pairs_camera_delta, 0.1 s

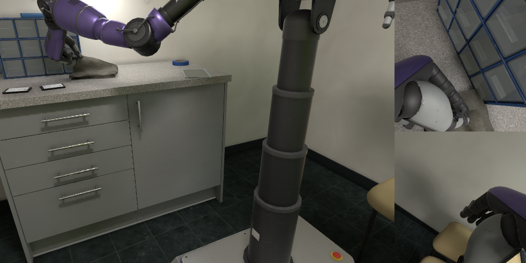R 846 -451 1158, 0 92 39, 89 -18 43, 168, tips 26 -19 216, 37 182 218, 7 183 219, -22 184 213, -49 181 180. L -647 -402 1500, 35 22 91, 76 -63 -14, 0, tips 23 -70 218, 29 -93 220, 12 -79 110, -18 -75 98, -39 -73 89. Camera 1231, 0 -92 -39

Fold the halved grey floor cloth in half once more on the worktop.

R: rotation rx=-0.1 ry=+0.1 rz=+0.0 thumb thumb_x=+0 thumb_y=+0 thumb_z=+0 middle middle_x=+0 middle_y=+0 middle_z=+0 little little_x=+0 little_y=+0 little_z=+0 | L: position x=-7 y=+5 z=+6 rotation rx=-2.4 ry=-1.7 rz=-7.6 grip=+1 thumb thumb_x=+7 thumb_y=-38 thumb_z=-15 index index_x=+7 index_y=+35 index_z=-16 middle middle_x=+0 middle_y=+1 middle_z=+0 ring ring_x=+0 ring_y=+0 ring_z=+0 little little_x=+1 little_y=+1 little_z=+0
